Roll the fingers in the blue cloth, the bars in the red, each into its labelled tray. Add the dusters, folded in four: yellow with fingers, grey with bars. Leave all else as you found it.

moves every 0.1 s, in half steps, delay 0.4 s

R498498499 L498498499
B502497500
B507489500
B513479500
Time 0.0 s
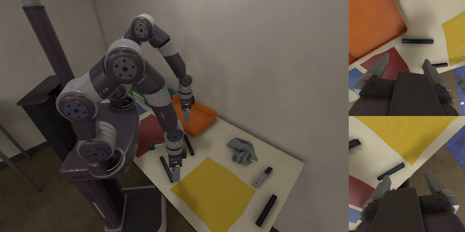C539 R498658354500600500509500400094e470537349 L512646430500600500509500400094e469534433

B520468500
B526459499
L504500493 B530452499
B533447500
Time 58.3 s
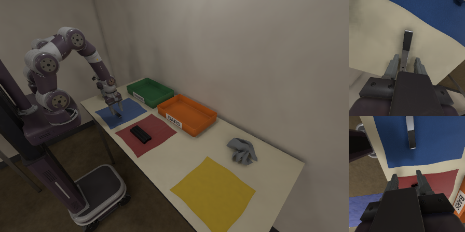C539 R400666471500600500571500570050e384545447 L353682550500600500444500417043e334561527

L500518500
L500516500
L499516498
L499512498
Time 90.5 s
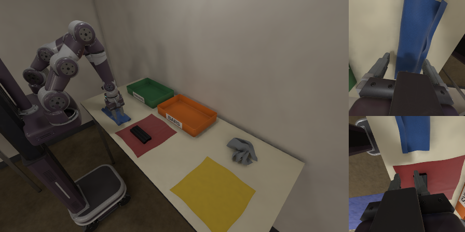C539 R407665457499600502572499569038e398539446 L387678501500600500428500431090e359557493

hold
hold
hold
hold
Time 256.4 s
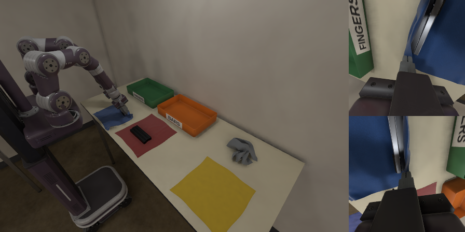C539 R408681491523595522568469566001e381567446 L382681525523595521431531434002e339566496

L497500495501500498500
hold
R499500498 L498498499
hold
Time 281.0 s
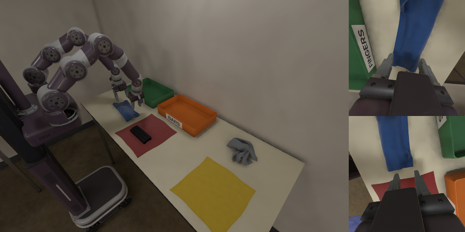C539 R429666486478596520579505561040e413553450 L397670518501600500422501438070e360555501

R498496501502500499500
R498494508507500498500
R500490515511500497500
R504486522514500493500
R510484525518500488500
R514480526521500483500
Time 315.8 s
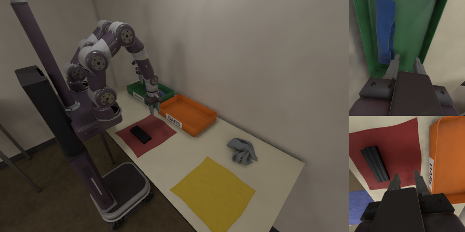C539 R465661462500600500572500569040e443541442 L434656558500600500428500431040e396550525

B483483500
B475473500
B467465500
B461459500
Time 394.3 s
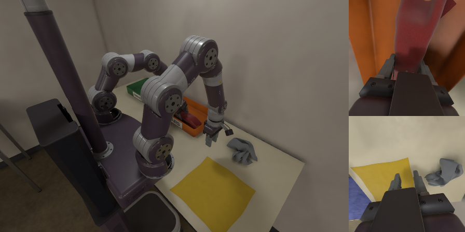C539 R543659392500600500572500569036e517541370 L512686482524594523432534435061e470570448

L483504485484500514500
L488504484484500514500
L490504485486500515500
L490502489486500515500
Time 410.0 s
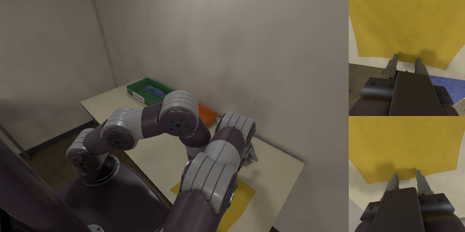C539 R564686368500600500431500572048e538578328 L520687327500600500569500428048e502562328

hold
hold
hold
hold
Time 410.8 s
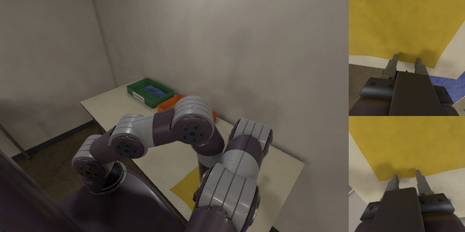C539 R571686361500600500431500572048e546578321 L527686320500600500569500428048e510562321

hold
hold
hold
hold
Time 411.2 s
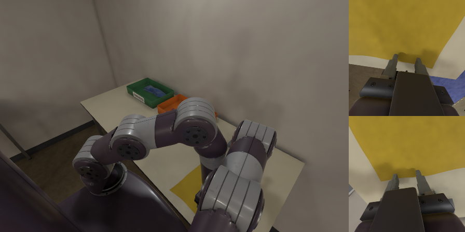C539 R573686360499600500431500573048e547578320 L528687319500600500569501428048e510562321

hold
hold
L482496514
R496498501 L466496528
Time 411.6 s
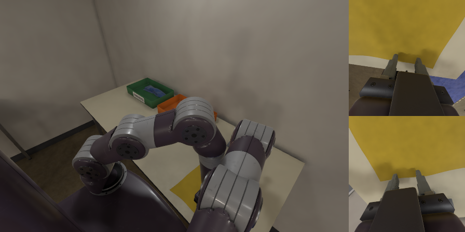C539 R572686360500600500431500573048e546578320 L528687320500600500569500428048e510562321

R490498508 L464496532
R481498518 L472498528
R470496527 L478500521
R464496534 L483500516
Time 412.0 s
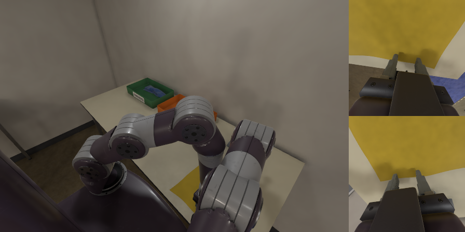C539 R572686360500600500431500573048e546578320 L526686321500600500569500428048e510561321

R467496530 L492498508501500498500
R475496522 L498498501
R486496513
hold
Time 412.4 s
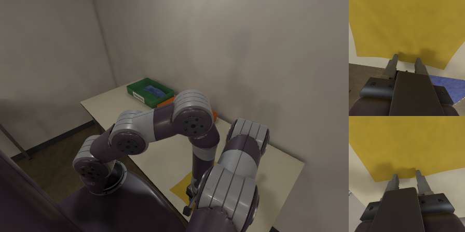C539 R568686364500600500431500573048e544578322 L520686327500600500569500428048e509560326

hold
hold
hold
hold
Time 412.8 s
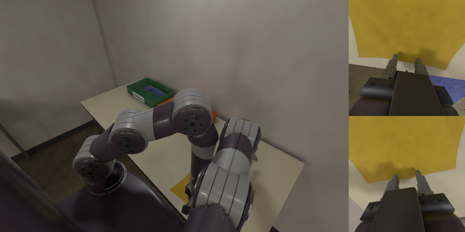C539 R564686368500600500431500573048e541579325 L520686327500600500569500428048e509560327

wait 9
R528498464500506500500
R557498428500510500500
R567498414500514500500 L501498496500506500500
R561496419500514500500 L504498493500510500500
R554494430501514498500 L507498489500514500500
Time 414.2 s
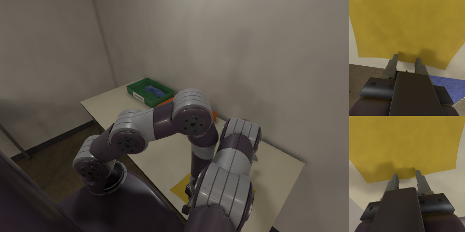C539 R564686368500600500431500573048e541579325 L520686327500600500569500428048e509560327

R546496436499512498500 L510498486500514500500
R540496444498514499500 L515496481500514500500
R536498450498514499500 L519496476500514500500
R529498460498514499500 L522496473500514500500
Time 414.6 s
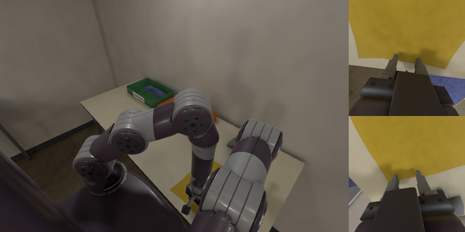C539 R576686353499600501438499578048e550575317 L521686327500600500566500425048e509560327

R521500468500512500500 L527496468500512500500
R514500479501512498500 L530498465500512500500
R508498486499512498500 L533498461499514498500
R503496495498508499500 L537498456499514498500
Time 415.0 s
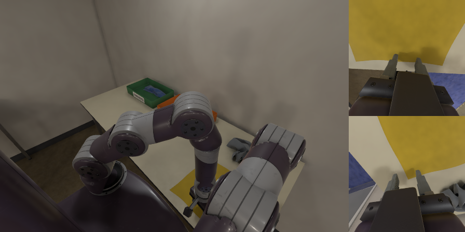C539 R586685341500600500446499584048e556573310 L524686323500600500558500419048e509560323

R498496499500504500500 L537498456500512500500
R498498499 L524498471500508500500
hold
hold
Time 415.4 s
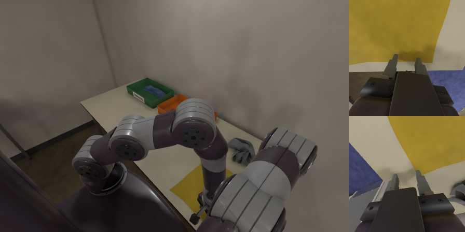C539 R590686336500600500454500589048e558573307 L531686316500600500550500413048e510562318

hold
hold
hold
R496498501
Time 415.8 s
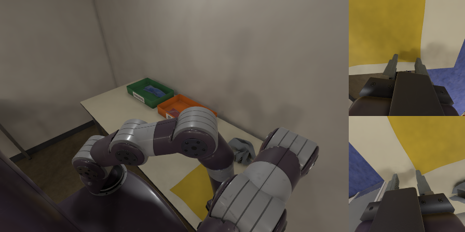C539 R590685336500600500455500590048e558573307 L537686310500600500545500410048e510564314

hold
hold
hold
B499500504
B498501517
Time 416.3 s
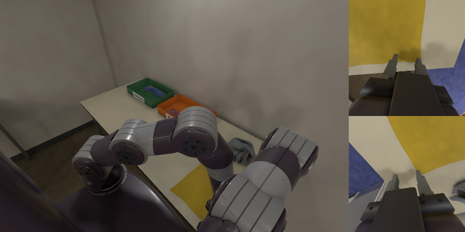C539 R590685336500600500455500589048e558573307 L536686310500600500545500411048e510563314

B496501535
B494502551
B492502561
B491503565
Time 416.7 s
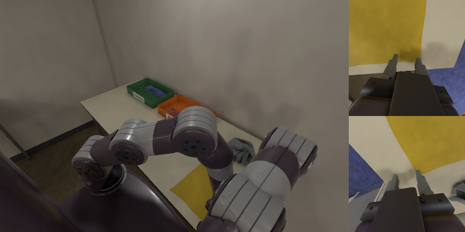C539 R589686337500600500455500589048e558573307 L536686310500600500545500411048e510563314

B492502563
B493502552
B495501536
B498501519
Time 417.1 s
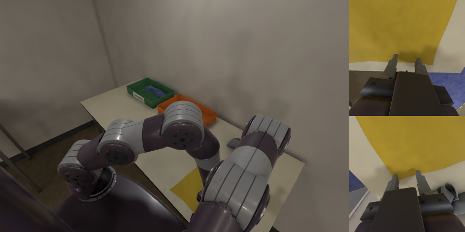C539 R577686354500600500442500581048e552573319 L528686320500600500558500419048e503563319

hold
hold
hold
hold
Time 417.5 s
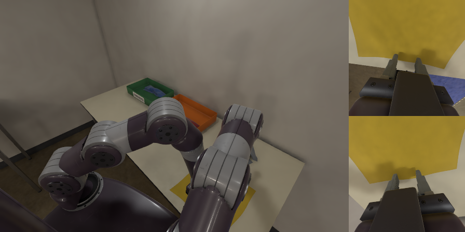C539 R564685367500600500431500573048e543573330 L520686327500600500569500427048e495563323

hold
hold
hold
hold
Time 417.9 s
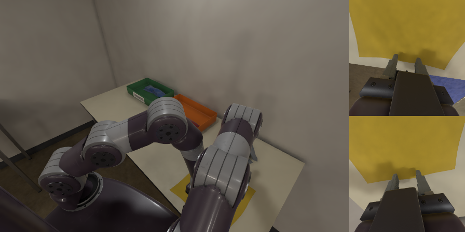C539 R564686368500600500431500572048e542573331 L520686327500600500569500428048e494563324

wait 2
R499508498 L496510499
R499518498 L496520499
R496522499 L496522501
R496516499 L498518501
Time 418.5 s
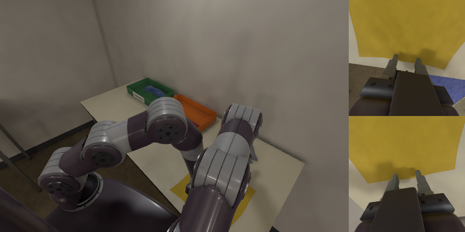C539 R564686368500600500431500572048e542573331 L520686327500600500569500428048e494563324

R496512499 L498512499
R496508499 L499508498
R496504501 L499504498
R498502499 L498504499
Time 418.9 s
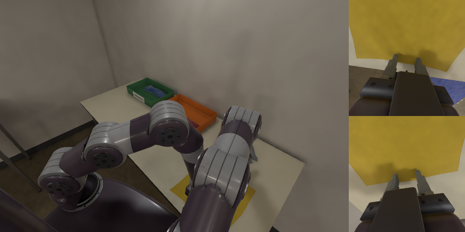C539 R564689368500600500431500572048e543575332 L520689327500600500569500428048e496566324

hold
hold
hold
R500504500500500500493 L498504499500500500492
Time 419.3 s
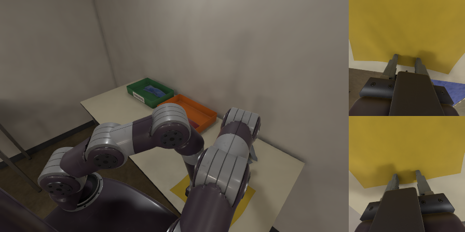C539 R563691368500600500431500572048e543577332 L520691327500600500569500428048e496568324

hold
hold
hold
R499502498500500500493 L498504499500500500494
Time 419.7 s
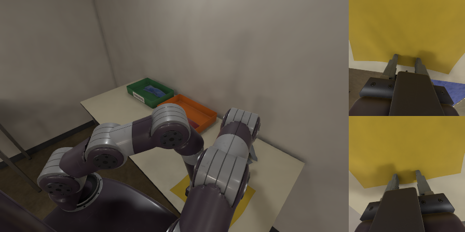C539 R563691368500600500431500572046e543577332 L520691327500600500569500428040e496568324

hold
hold
hold
R498504499500500500494 L498504499500500500493
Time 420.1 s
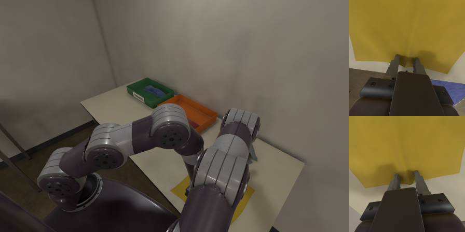C539 R563691368500600500431500572034e543577332 L520691327500600500569500428034e496568324

hold
hold
hold
R498502499499500502493 L498504499501500498494
hold
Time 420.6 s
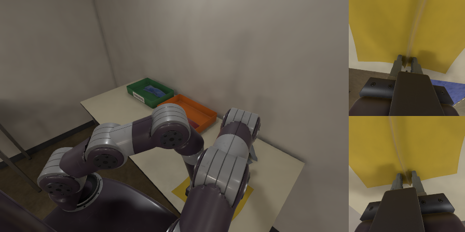C539 R563691368500600501431500572028e543577332 L520691327500600500569500428027e496568324

hold
hold
R499504498500500500494 L496504499500500500493
hold
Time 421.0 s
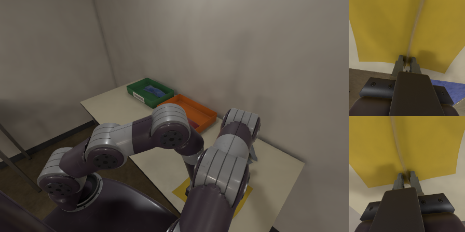C539 R563691368500600500431500572021e543577332 L520691327500600500569500428022e496568324

hold
hold
R497502497500500500494 L496504499500500500495
hold
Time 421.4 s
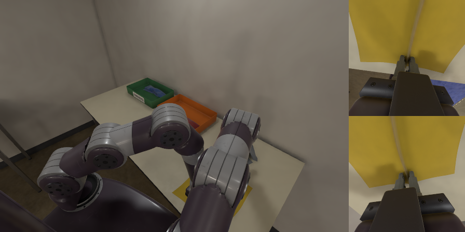C539 R564691368500600500431500572015e543577332 L520691327501600500569500428015e496568324

R496502499
hold
R496502499498500499497 L496504499500500500496
L498504499
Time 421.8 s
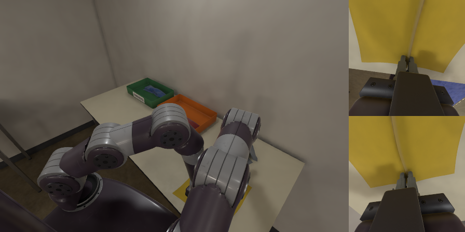C539 R564691368500600501431499572009e543577332 L520691327500600500569500428010e496568324

hold
hold
R499502498500500500495
hold
hold
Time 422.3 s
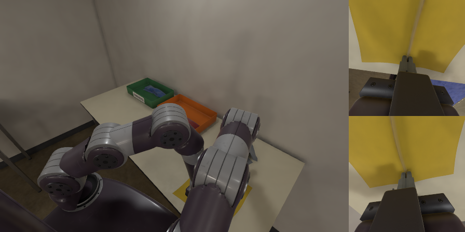C539 R563691368500600500431500572003e543577333 L520691327500600500569500428004e496568324

hold
hold
hold
hold
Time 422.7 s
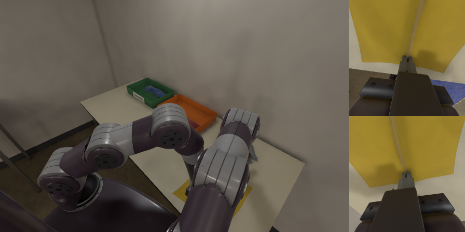C539 R563691368500600500431500572002e543577332 L520691327500600500569500428004e496568324

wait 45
R496486499 L496490499
R497474497 L496476499
R498468499 L498470499500500500495
R497472497 L498472499
R496478499 L498480499
R496486499 L498488499
hold
L498498499
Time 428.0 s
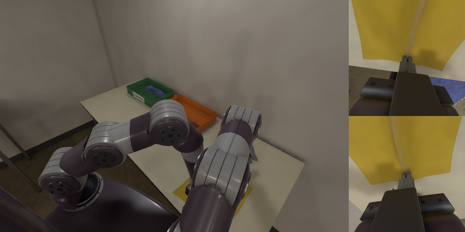C539 R563686368500600500431500572002e542573331 L520687327500600500569500428002e494564324

hold
hold
R498476499 L496476499
R498454499 L496454499
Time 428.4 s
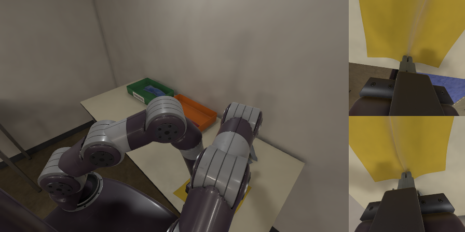C539 R563684368500600500431500572002e542572331 L520685328500600500569500428002e494563324

R496444499 L496444499
R496446499 L496448499
R498450499 L498452499
R498454499 L498454501
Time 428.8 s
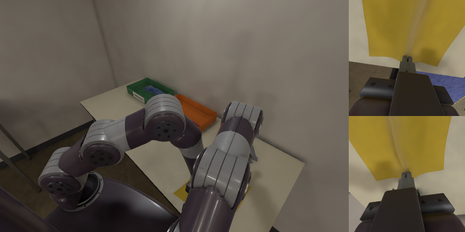C539 R563681368500600500431500572002e541570330 L520682328500600500569500428002e493561324

R498456501 L498454499
R498454501 L497456497
R498456499 L497458497
R497460497 L496460499
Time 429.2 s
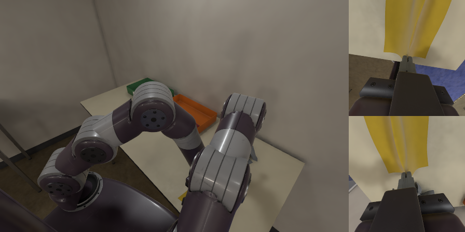C539 R563671368500600500431500572002e540563327 L520671328500600500569500428002e488553323

R499468498 L498468499
R499480498 L500478500
R500490500
R498496499 L498496501
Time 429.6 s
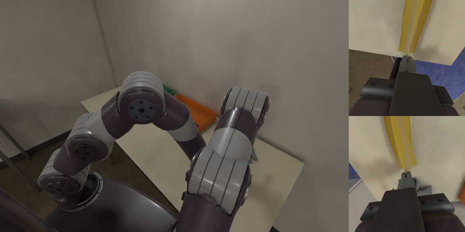C539 R563662368500600500431500572002e538557324 L520662327500600500569500428002e483547323

hold
hold
hold
hold
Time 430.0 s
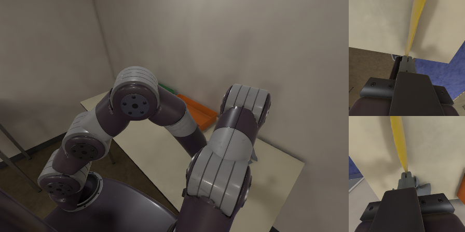C539 R564658368500600500431500572002e537554323 L520658328500600500569500428002e480544322

hold
hold
hold
hold
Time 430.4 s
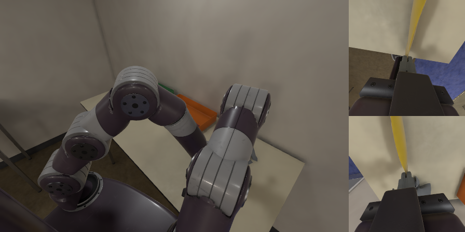C539 R563658368500600500431500572002e537554323 L520658328500600500569500428002e480544322

hold
hold
hold
hold
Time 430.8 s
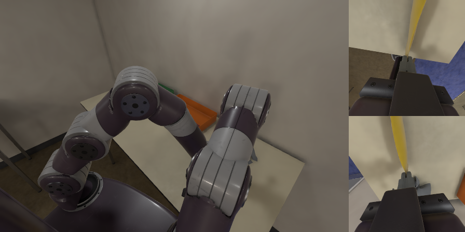C539 R563658368500600500431500572002e537554323 L520658328500600500569500428002e480544322

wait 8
R496498501 L496500499
R490502508 L490504506
R481506516 L481508516
R475512522 L475510522
R475514522 L475512524
R475516522 L475516522
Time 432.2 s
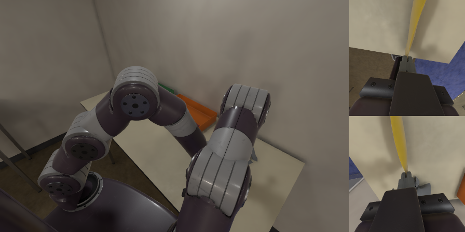C539 R563658368500600500431500572002e537554323 L520659328500600500569500428002e480544322

R475516524502500501500 L475518522
R472520526 L473520524
R472524526 L472524526
R472528528 L470528527
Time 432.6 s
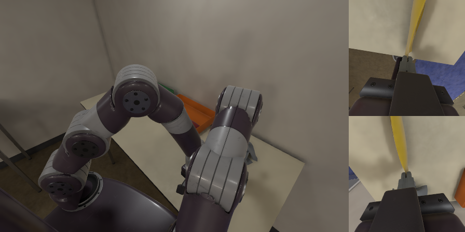C539 R559661372500600500431500572002e535557326 L515661332500600499569500428002e480544325

R469528529 L469530529
R467530529 L467532530
R466532528 L467534529
R467534530 L469534529
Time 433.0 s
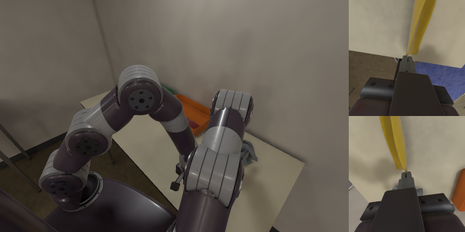C539 R554666378500600500431500572002e533561330 L510666338500600499569500428002e481546329

R468532533 L469534531
R468532533 L468532533
R466536532 L466532534
R464536534 L462534533
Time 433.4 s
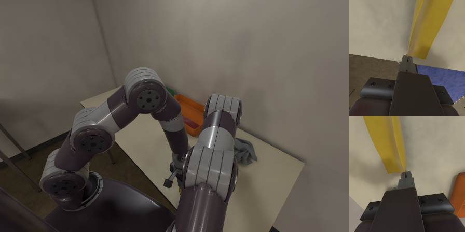C539 R547673384500600500431500572002e530568335 L504674344500600499569499428002e482550335

R463534536 L462534533
R465530536 L463534531
R469530531 L467530530
R475522524 L473522524
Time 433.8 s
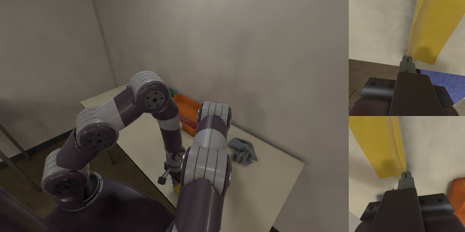C539 R541681391500600500431500572002e527576340 L497681351500600499569499428002e483555343

R481514516502500501515 L479514517500500500514
R487506511502500501506 L487506509500500500506
R493502504500500500495 L495502505501500498507
R497498503 L498498501
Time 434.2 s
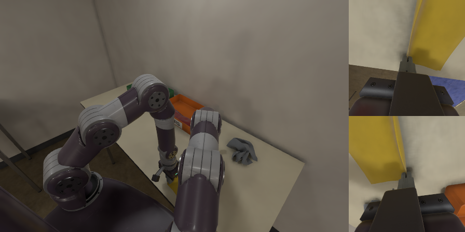C539 R533688399500600500431500572002e522588345 L490688359500600500569500428002e481562353

R496498501500500500506 L497498503500500500500
R492498506502500499500 L492496508
R489496511505500497500 L487496511500500500504
R483496516505500495500 L482496514
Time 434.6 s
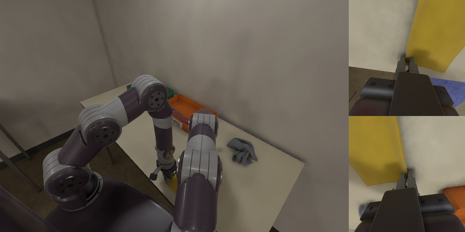C539 R532689401500600500431500572013e521591346 L488689360500600500569500427012e481563355

R478494519503500495506 L479496517500500500504
R478490519503500497500 L478492519
R478484519505500497503 L478486519500500500504
R481480518505500497500 L479482517
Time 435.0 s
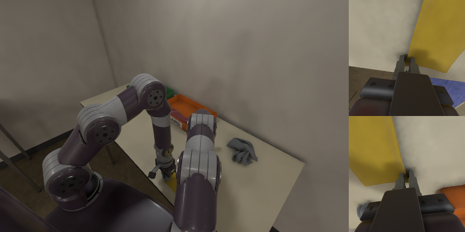C539 R530689403501600502431500572014e520591346 L486689362500600500569500428016e479563356

R483476516503500495508 L483476516500500500508
R489468511503500497500 L491468512
R492462506502500499509 L495464505500500500508
R496460501502500499500 L496462501
